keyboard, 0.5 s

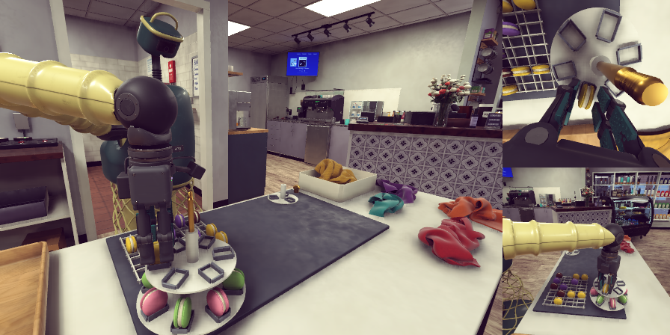R -155 234 371, 0 100 1, 27 1 -96, 33. Camera 1180, 1 24 97, 100 -2 0

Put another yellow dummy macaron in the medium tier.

> a23 r49 w28 e13
